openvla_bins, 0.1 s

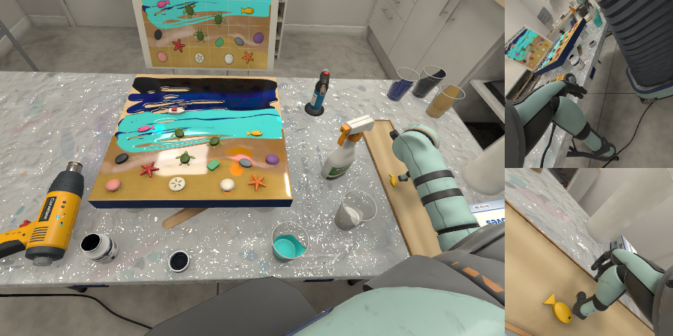R 470 38 708, 1 56 83, 100 2 -2, 31, tips 12 10 91, 13 70 92, 5 36 62. L -587 347 349, 1 60 80, -66 61 -45, 81, tips 13 16 100, 18 -95 101, 3 -95 102. Base. Head -25 50. Camera 612, 5 -56 -83

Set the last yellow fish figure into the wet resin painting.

126 128 129 128 128 128 97 128 128 128 128 128 128 128 128 128 128 128 128 128 128 128 255 128 128 128 128 128 128 128 128 128 128 128 128 128 128
